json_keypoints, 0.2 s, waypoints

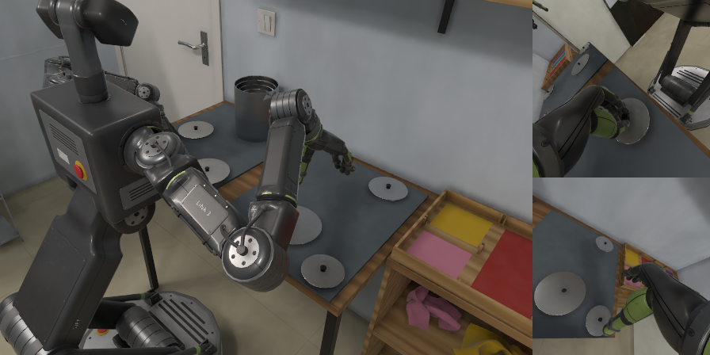R 310 -427 1071, 0 0 -100, 96 -29 0, 96, tips 15 -12 123, 21 106 124, 4 106 125, -13 107 122, -28 104 102. L 285 178 843, 0 0 -100, 21 98 0, 1, tips 15 -37 124, 24 -61 126, 6 -47 122, -10 -40 62, -21 -39 55. Base. Camera -350 -840 1611, 61 53 -59, 67 -74 2
{"right": {"points": [310.4, -427.7, 1190.6, 254.9, -410.3, 1070.7, 365.8, -444.4, 1070.6], "thumb": [15.0, -12.0, 123.1], "index": [21.1, 105.6, 124.2], "middle": [4.0, 106.2, 125.3], "ring": [-12.5, 106.7, 121.6], "little": [-28.1, 104.4, 102.2]}, "left": {"points": [285.7, 178.0, 962.8, 287.5, 188.6, 842.8, 283.0, 167.6, 842.8], "thumb": [15.1, -37.1, 124.5], "index": [24.3, -60.6, 125.7], "middle": [5.6, -46.6, 122.4], "ring": [-9.7, -39.9, 61.5], "little": [-20.8, -39.3, 55.5]}, "base": [0.0, 0.0, 0.000]}

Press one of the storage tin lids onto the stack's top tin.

{"right": {"points": [310.5, -427.8, 1190.5, 255.0, -410.3, 1070.6, 365.9, -444.4, 1070.4]}, "left": {"points": [287.1, 179.4, 986.3, 288.8, 189.3, 866.3, 284.6, 169.7, 866.3], "thumb": [17.1, -54.5, 118.2], "index": [21.4, -48.5, 121.7], "middle": [5.7, -47.6, 123.5], "ring": [-9.7, -39.9, 60.3], "little": [-20.2, -39.3, 55.1]}, "base": [0.0, 0.1, 0.000]}
